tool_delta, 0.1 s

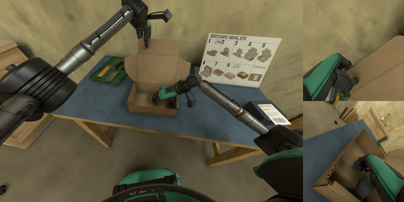R 75 461 361, -3 98 18, -100 -4 3, 60, tips 8 10 123, 20 83 125, 4 86 125, -12 88 121, -27 88 109. L -18 221 565, 2 97 24, -12 24 -96, 1, tips 15 -35 124, 20 -52 123, 4 -50 124, -13 -52 121, -27 -61 109. Base. Head -9 43. Camera 1278, 2 77 63, 100 -2 0

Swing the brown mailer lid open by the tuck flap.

R505497522499503500504t507498501i501503500m500500500r500500500l500502500 L501524475519499499499t503475490i500508497m500505498r501505497l500501500 B500500500
